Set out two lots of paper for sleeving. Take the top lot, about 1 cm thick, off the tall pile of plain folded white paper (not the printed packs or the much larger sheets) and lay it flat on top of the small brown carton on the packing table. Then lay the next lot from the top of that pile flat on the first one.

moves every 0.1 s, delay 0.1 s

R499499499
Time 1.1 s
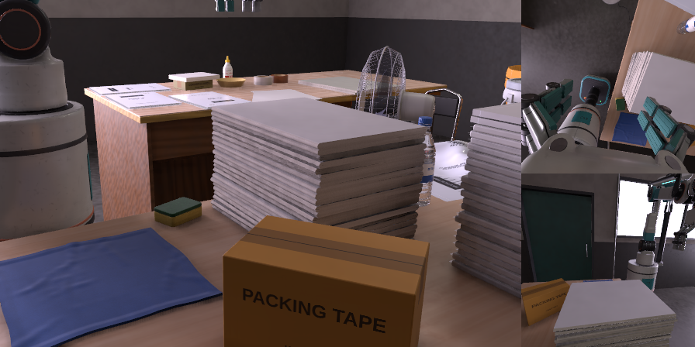C518 R486505592500600500553500415120e377411550

R499499496501502500500
R500501491502504501500
R500502483504508502500
R501503476506512503500
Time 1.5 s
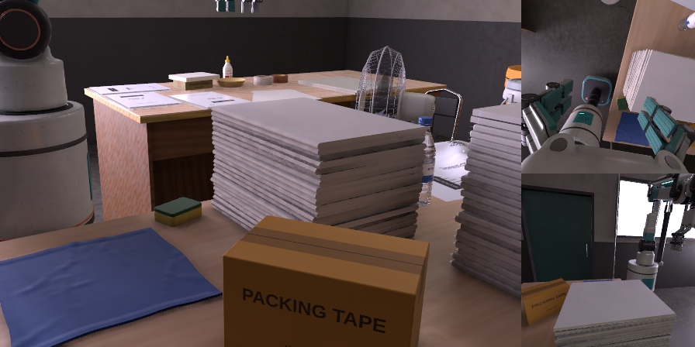C518 R486506589499600502549502413120e377411550

R502504471507514503500
R502504469507516503500
R502503468508516502500
R503502467508516502500
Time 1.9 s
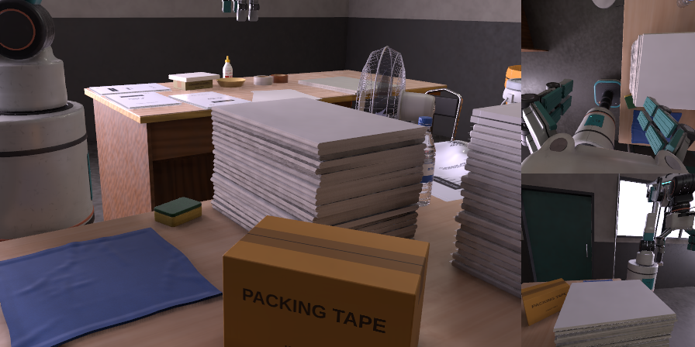C518 R488508578496599512531513406120e377411548

R503502468508516501500
R503503469508516501500
R503502468507516500500
R504501467507516500500
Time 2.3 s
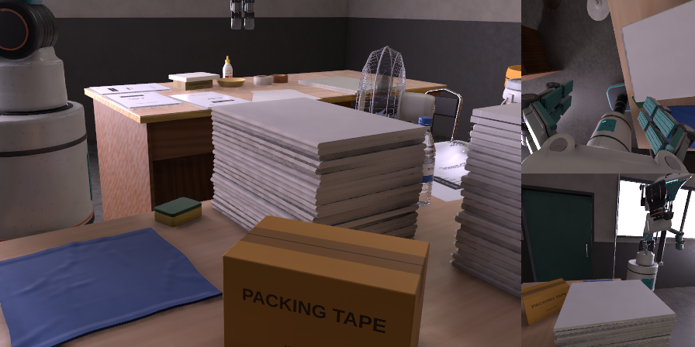C518 R490509563499596528504528404120e376411547

R503502467508516499500
R504503469508516499500
R504503469508516498500
R504502468507516497500
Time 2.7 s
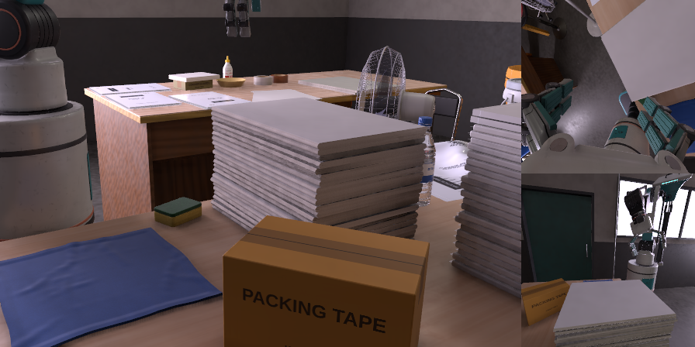C518 R492511550507592538483538409120e377411545

R503502468507516497500
R503502468507516497500
R503503468507516497500
R503503468506516496500
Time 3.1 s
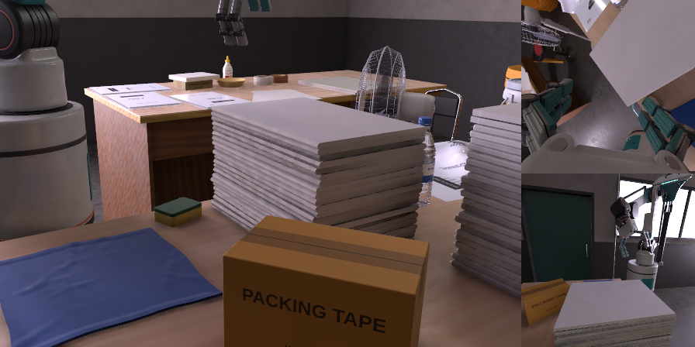C518 R495512534523586546461551423120e378411543

R503502468506516495500
R503501468506517495500
R503501469506517494500
R503501469505516494500
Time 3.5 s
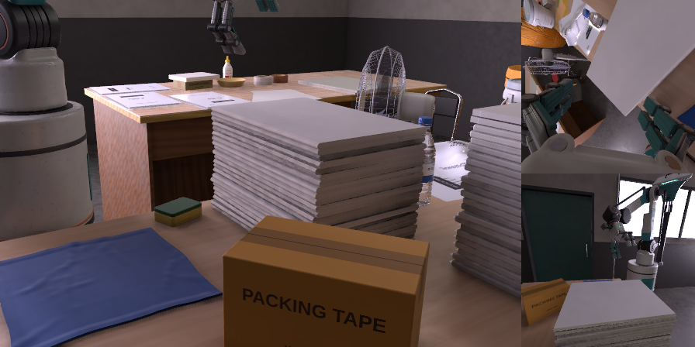C518 R497514520540579547448562441120e379411541

R503501470505515494500
R502501471504515494500
R501501476503513495500
R499501485502509496500
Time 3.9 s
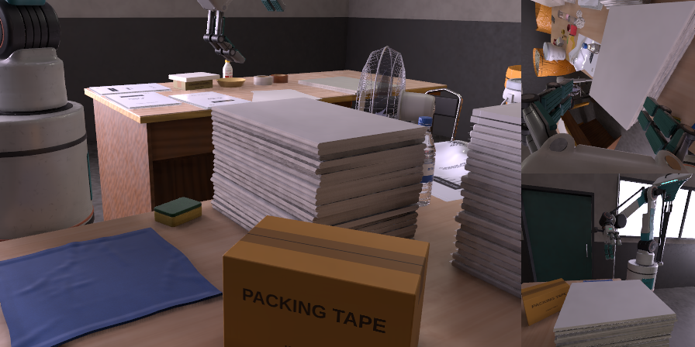C518 R499515506557571541442571459120e380411539

R499500492501505497500
hold
hold
hold
hold
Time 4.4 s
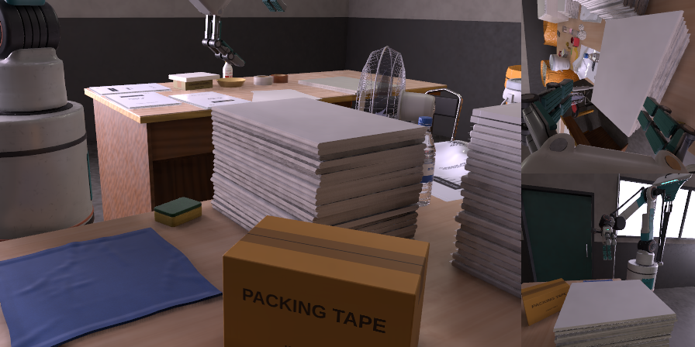C518 R499515503562568539442573464120e380411538

hold
R496497501
hold
hold
hold
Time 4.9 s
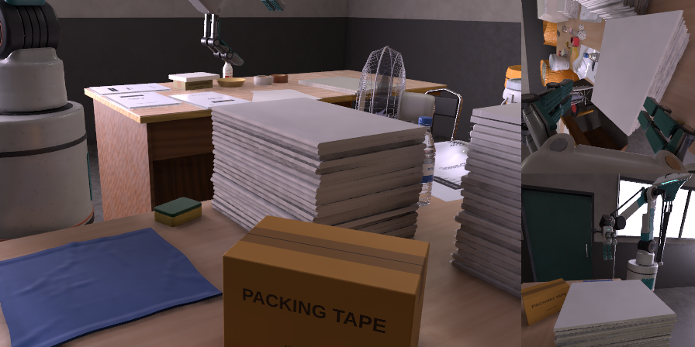C518 R499515503562568539442573464120e379411538

hold
R498501500
R498506501e499507501
R498511501e498514501
R498516500e499519501
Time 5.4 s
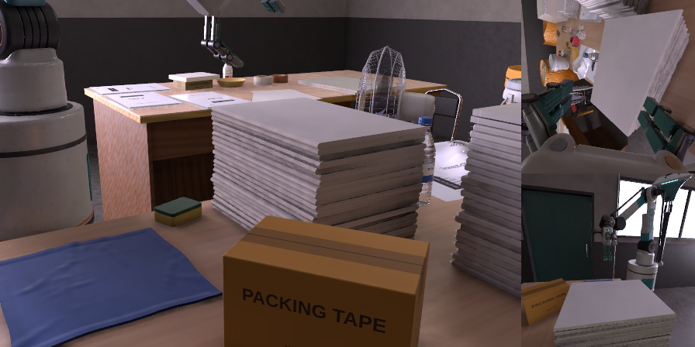C518 R499517503562568539442573464120e380412538

R498521500e501520499
R498524500e503520498
R498521500e501520499
R498518500e499520501
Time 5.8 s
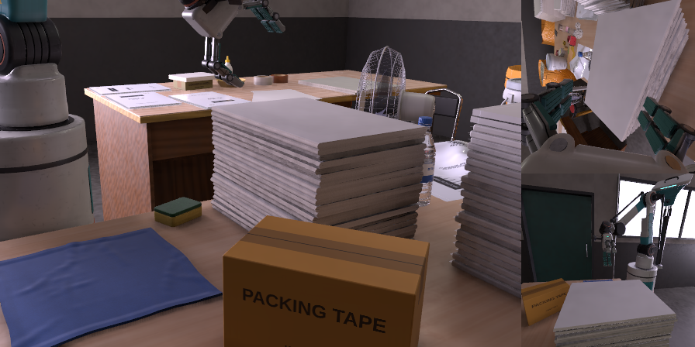C518 R499525503562568539442573464120e381421538

R498518501e499520501
R498517501e498520501
R498517501e498520501
R498519500e499520501
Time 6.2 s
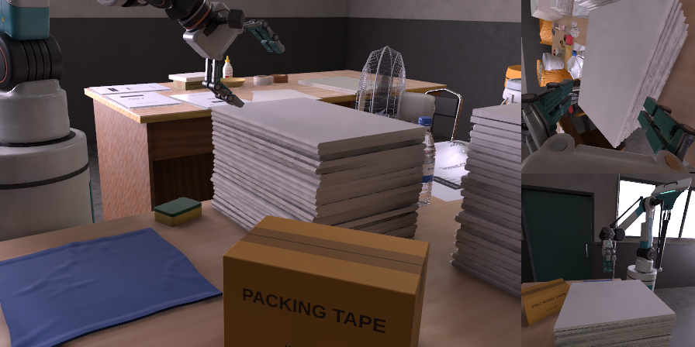C518 R499535503562568539442573464120e381430538

R498518500e499520501
R498517500e499520501
R498519501e499520501
R498519501e500520500
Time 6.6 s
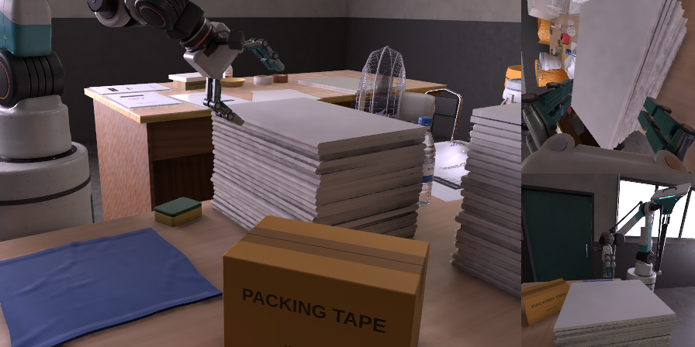C518 R499544503562568539442573464120e380439538

R498518500e499520501
R498518500e499520501
R498518500e499520501
R499517500e499520501
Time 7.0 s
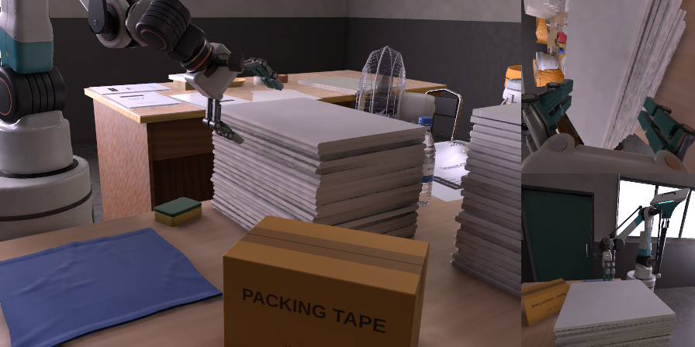C518 R499553503562568539442573464120e381448538

R499514500e497520503
R498509501e496516504
hold
hold
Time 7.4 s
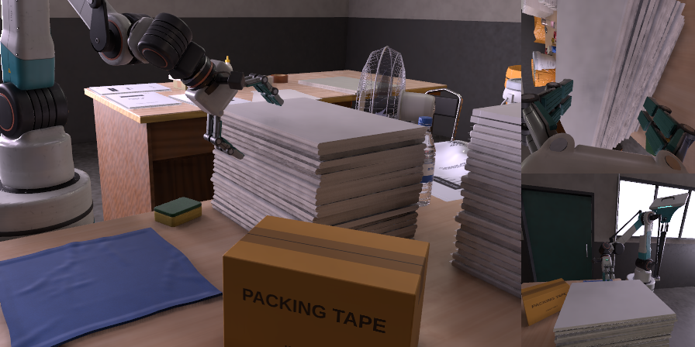C518 R499559503562568539442573464120e380456538

hold
R499500500
hold
hold
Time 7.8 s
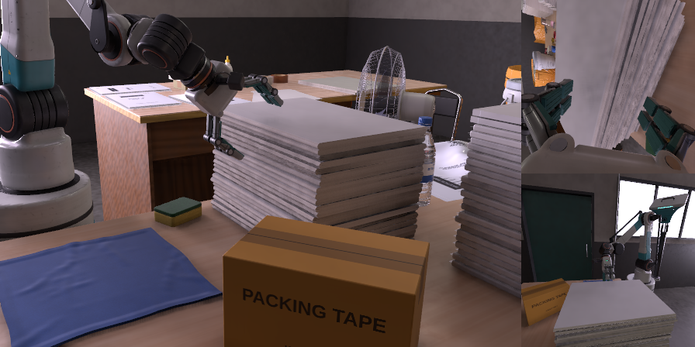C518 R499560503562568539442573464120e380456538

R504504503
R511509505
R513512505
R509513504
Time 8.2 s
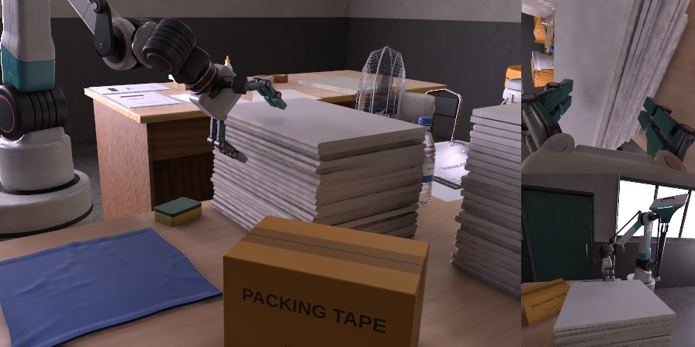C518 R502562504562568539442573464120e382457537

R504512503
R499511501
R495506498500501499500
R490505496501501498500
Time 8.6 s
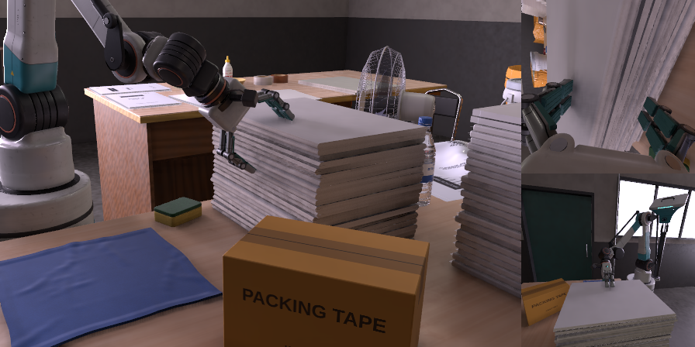C518 R505567506563567539443574465120e387458534

R483505491502500497500
R478504487503500495500
R475505485503500494500
R475506485503500494500
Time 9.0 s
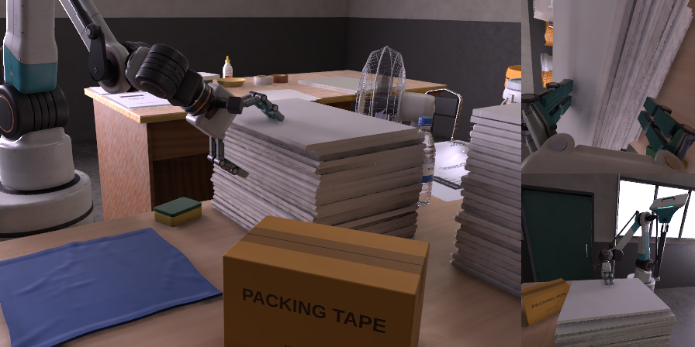C518 R499568502568560542449580468120e387458532

R477505487503500495500
R481504490503500495500
R489497495505500492500
R497487498507500489485
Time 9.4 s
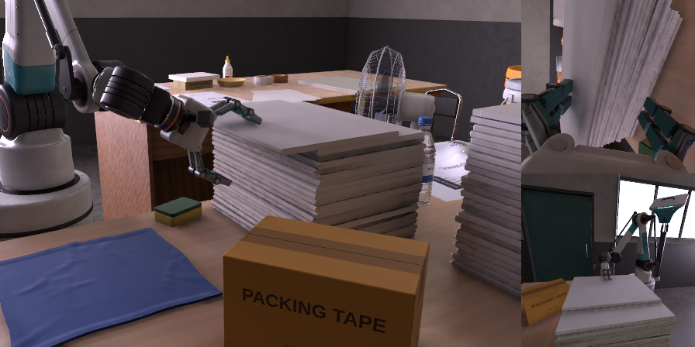C518 R490569497574550546458587474120e388459526

R501481501508500487500
R501480503508500485460
R501482503509500484460
R501484502509500485460
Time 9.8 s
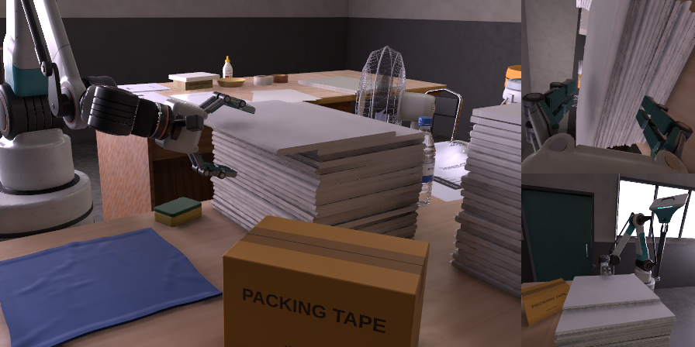C518 R490563497582529550476596485107e391461521

R500486502508499487462
R499489502507499489473
R500493501505500492500
R501496500503500495500
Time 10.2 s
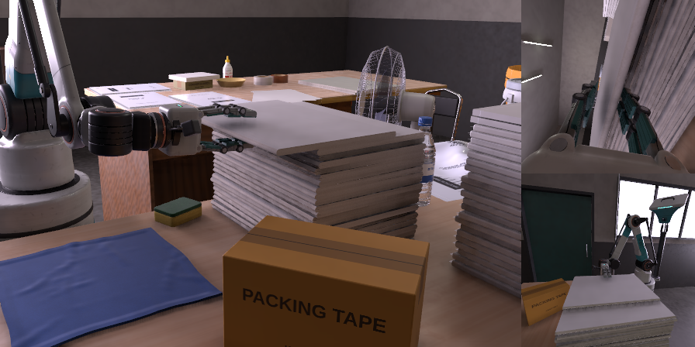C518 R491557498585506552495600497043e397465513

R500498500501500497500
hold
hold
R498498501500500500460
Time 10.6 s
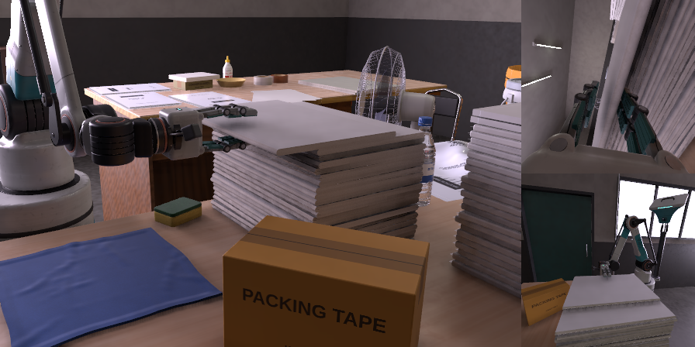C518 R492557497585500552500600500043e399467510

R498498501500500500460
R498499500500500500460
R499499500
R499499500500500500470
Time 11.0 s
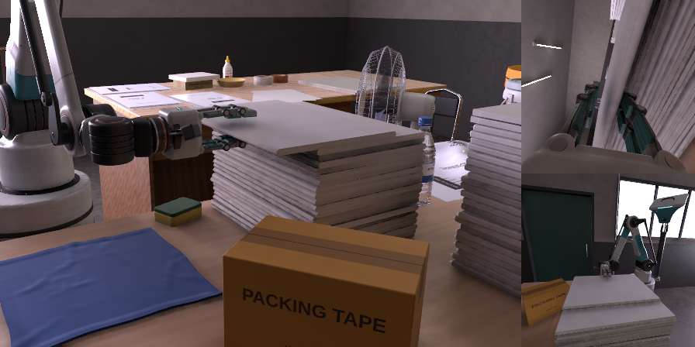C518 R492557498585500552500600500030e399467510

hold
R498497501
R498493501500500499500
R497489501501500499500
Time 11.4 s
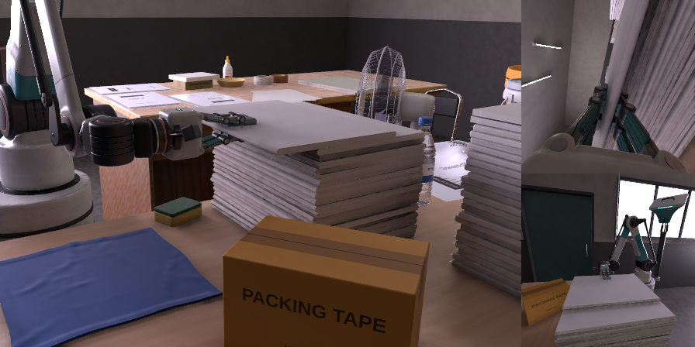C518 R492557497585501552499600500011e399467510

R497485500501500498500
R497483499
R497485499502500497500
R497490499
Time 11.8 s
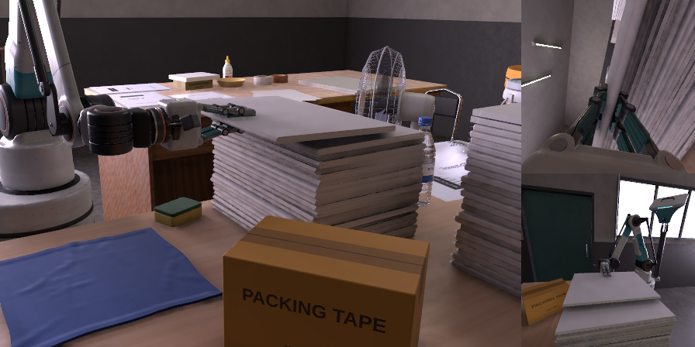C518 R491553497585501553499600499011e395464515

R498494500
R498496500
R498497501501500497500
hold
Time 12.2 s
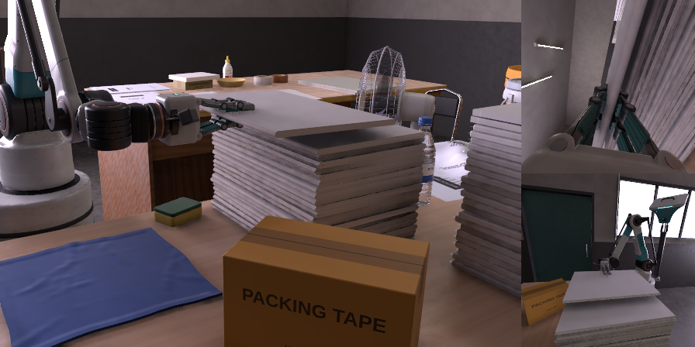C518 R491550497585500552500600500011e394463516

R499497499502500497500
R499497493502501498500
R499497485501503498500
R499496474501504498500
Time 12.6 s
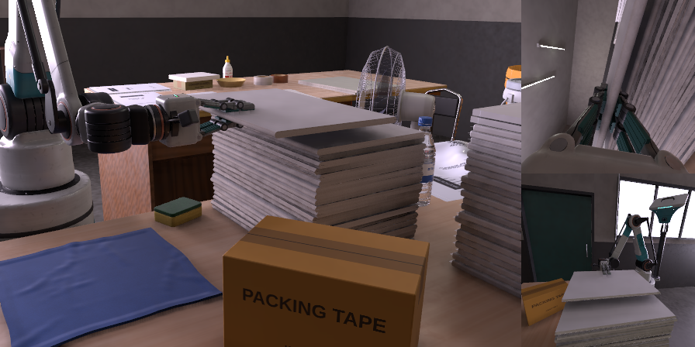C518 R491550496585499552501600501011e395464515

R499494464501506498500
R499493455501508498500
R499492451501509497500
R499492448501509497500
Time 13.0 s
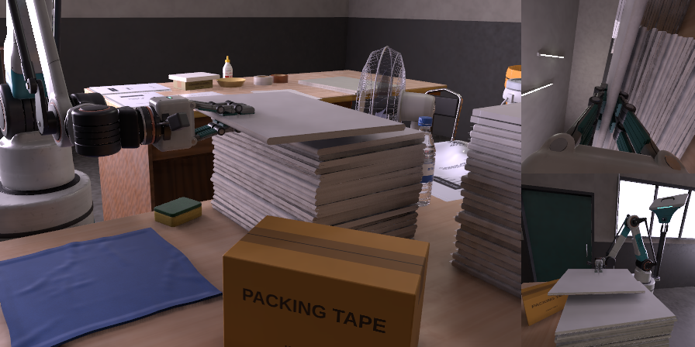C518 R491549483589499546501600501011e393465511

R497493445501509498500
R498495444501509498500
R499496444501510498500
R499496445501510498500
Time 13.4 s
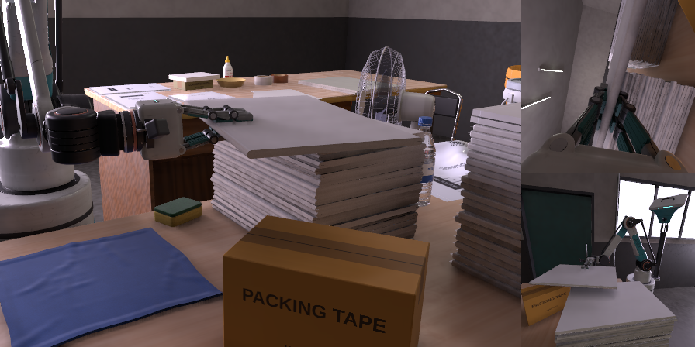C518 R491547456595498532502600501011e393468504

R496497446501510498500
R496497445501510498500
R497498444500510498500
R497502445500510498500
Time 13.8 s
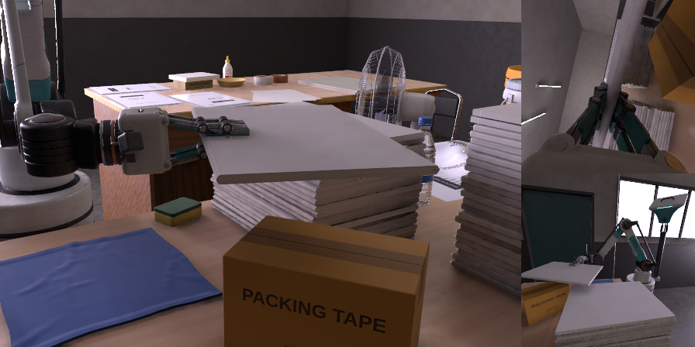C518 R491547435598498519502600501011e392471497

R495509448500510498500
R489522459500510498500
R483534473500509498500
R482538489500506498500
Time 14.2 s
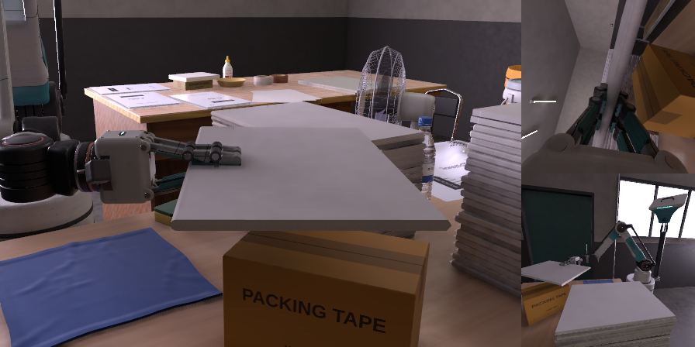C518 R489553409600498502502600501011e393478487

R484536501500503498500
R489528507500502498500
R493518507
R496508505
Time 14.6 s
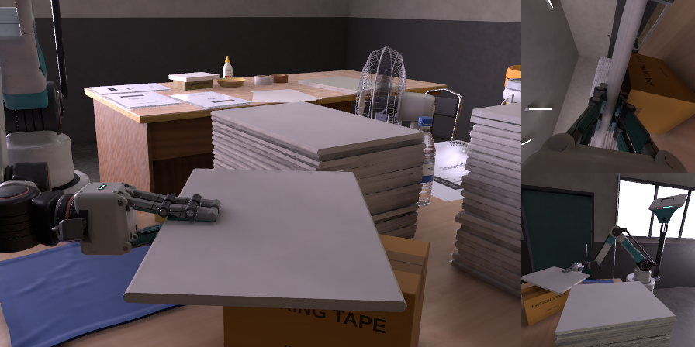C518 R482569406600498494503600501011e394486478

hold
hold
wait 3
R500497501
R501497501499500498500
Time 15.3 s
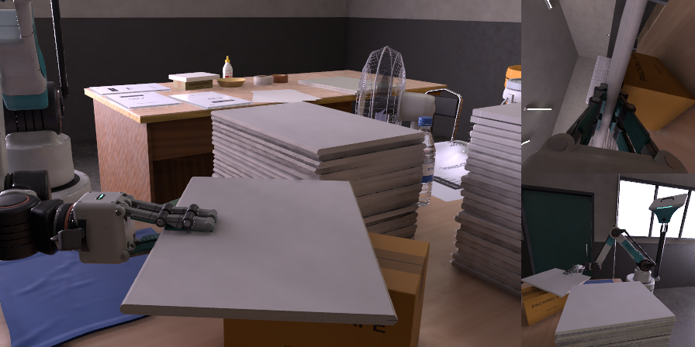C518 R481572407600498494502600501011e394487477

hold
hold
hold
R500504501
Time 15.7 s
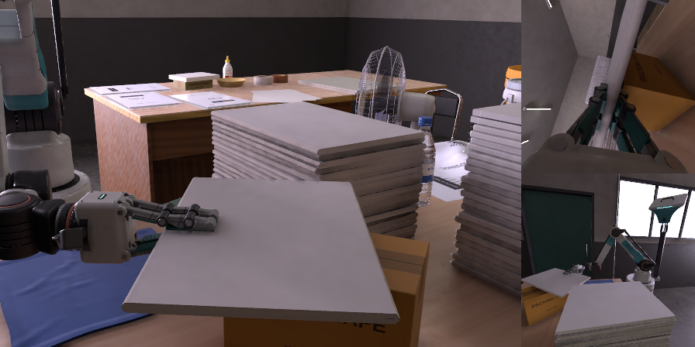C518 R482572407600498494502600500011e394487477

R500510501500500499500
R500510501
R500507501500500501519
R500503501
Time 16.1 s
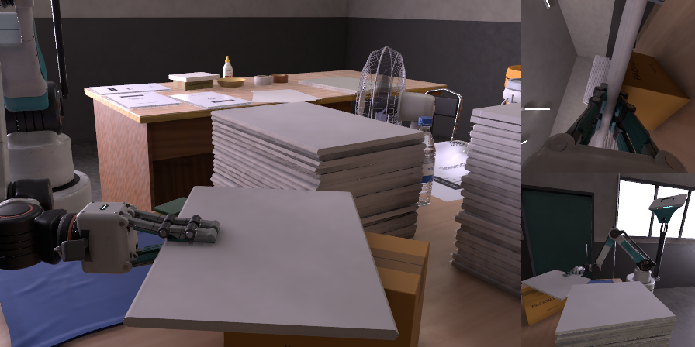C518 R482576407600499494501600500011e395489475

hold
hold
hold
hold
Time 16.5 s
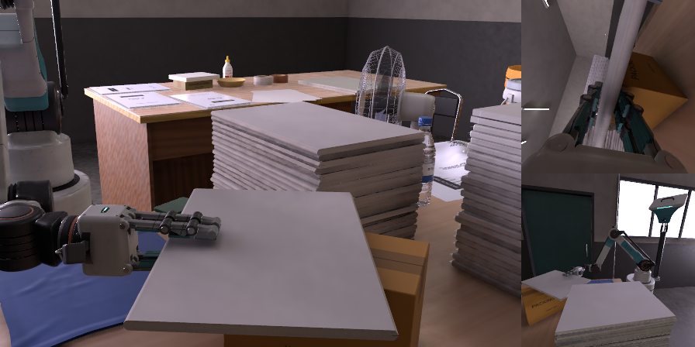C518 R482577407600500494500600500030e396490474

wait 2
R489498502
R477497503
R467496504
R463497506
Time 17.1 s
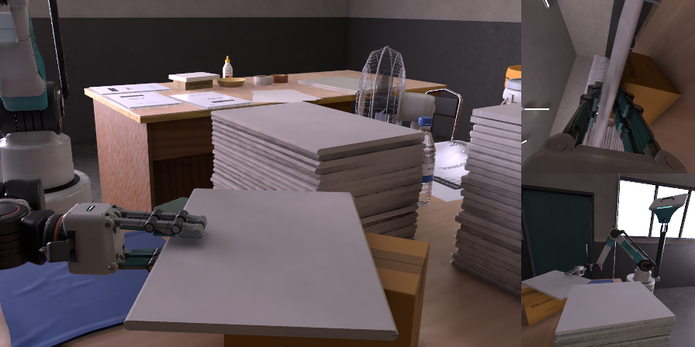C518 R476576408600500494500600500030e393489474

R467498505
R475499503
R487499502
hold
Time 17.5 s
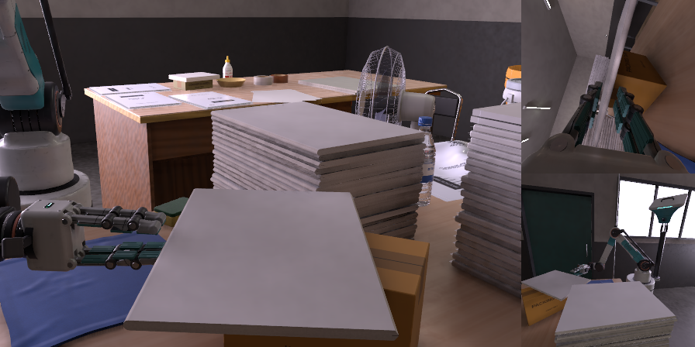C518 R463576409600500494500600500030e386487474

hold
R500499501500500500470
hold
hold
hold
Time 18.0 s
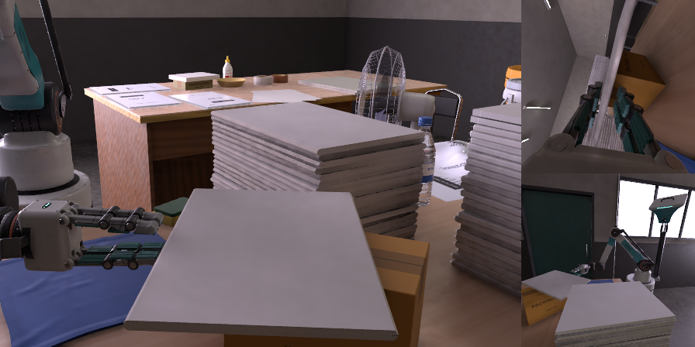C518 R462576409600500494500600500028e385487474

hold
hold
R502498501
R510499500
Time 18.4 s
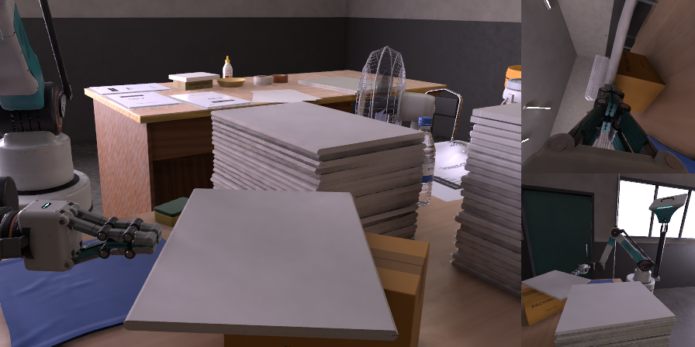C518 R462576409600500494500600500000e385487474

R519499499
R525499498
R527498499
R529499500
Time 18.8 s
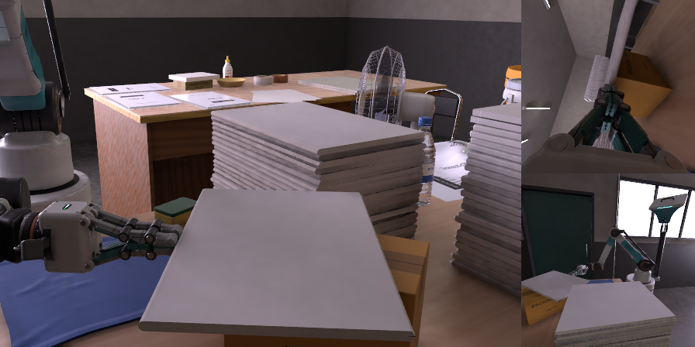C518 R469576408600500494500600500000e389488474

R528499500
R522499500
R516499501
R508499501
